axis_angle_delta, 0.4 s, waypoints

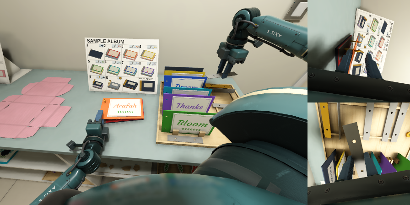R 315 -591 189, 0 0 -100, -92 40 0, 27. L 528 -67 52, 88 -47 -9, 2 -15 99, 33. Base. Head -36 44. Camera 96 -48 486, 58 -42 -69, -59 -81 0

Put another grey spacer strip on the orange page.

right position: 4.9 9.0 0.4; rotation: 0.01 -0.02 1.00 17.5; gripper: 1.7
left position: -1.2 0.7 0.1; gripper: 5.0
base: 0.0 0.0 0.0
